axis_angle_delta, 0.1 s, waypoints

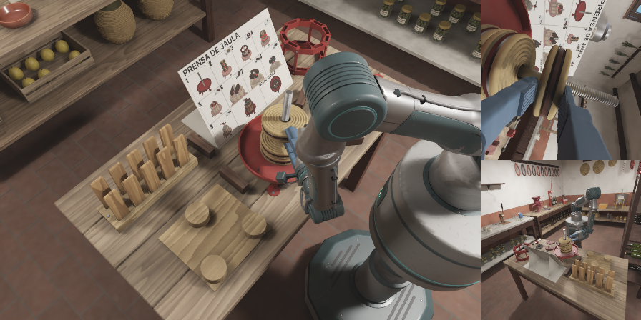R 455 84 213, 78 -62 -11, 9 -6 99, 34. Base. Camera 171 669 1029, 35 -43 -83, -79 -62 -1

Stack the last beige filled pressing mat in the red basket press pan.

position: 0.1 -0.1 -0.9; rotation: -0.48 -0.71 0.52 0.3; gripper: 0.0
